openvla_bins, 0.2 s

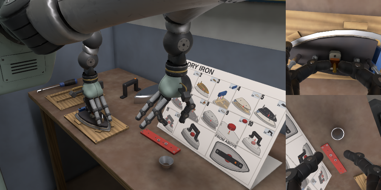R 92 73 715, 1 90 43, -97 12 -23, 36, tips 0 -28 145, 23 102 130, 0 26 146, -23 102 129. L -206 76 1010, 1 90 43, -65 -32 69, 10, tips 0 16 129, 23 -79 145, 0 -11 131, -23 -87 141. Base. Camera 550, -1 -90 -43

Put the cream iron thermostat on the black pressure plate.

128 128 128 128 128 128 74 128 128 128 128 128 128 128 128 128 128 128 128 128 130 129 128 128 128 0 128 128 128 128 128 128 128 128 128 128 128 128 128 128 128
